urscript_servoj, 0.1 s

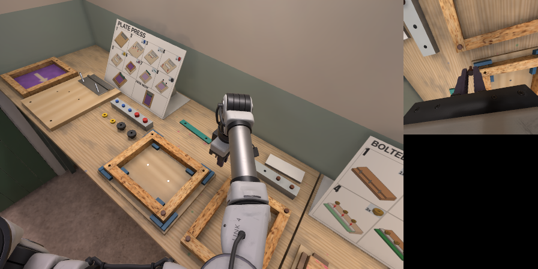R joints 60 102 -86 98 -78 93 -54, 749 -88 104, 0 -1 -100, -100 -4 0, 13. Torso joints 596. Base. Camera 390 -248 644, 55 39 -74, 65 -76 8
servoj([1.0407, 1.7806, -1.4961, 1.7073, -1.3566, 1.6191, -0.9341])
rq_move(226)
set_torso([0.596])
set_base([0.000, 0.000, 0.0000])

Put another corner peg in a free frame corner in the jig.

servoj([1.0515, 1.7793, -1.4915, 1.8032, -1.3471, 1.6029, -0.8505])
rq_move(255)
